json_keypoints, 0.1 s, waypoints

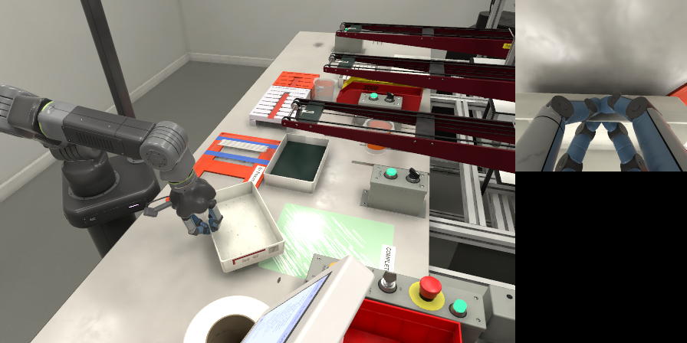R 504 259 62, 1 20 -98, -66 73 15, 1, tips 0 -8 145, 8 -1 145, -1 9 146, -8 1 146. Camera 1113 150 684, -73 29 -61, 41 91 -6
{"arm": {"points": [502.8, 234.5, 179.1, 511.1, 251.3, 60.1, 497.0, 266.9, 63.2], "thumb": [0.0, -8.0, 145.1], "index": [8.0, -1.0, 145.4], "middle": [-1.0, 9.3, 145.8], "ring": [-8.3, 1.4, 145.9]}}

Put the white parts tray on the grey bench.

{"arm": {"points": [502.4, 233.4, 178.9, 510.6, 251.5, 60.1, 497.2, 266.0, 63.1], "thumb": [0.0, 18.3, 125.1], "index": [-27.1, 1.0, 114.4], "middle": [0.2, -28.8, 112.4], "ring": [30.5, -0.2, 111.5]}}
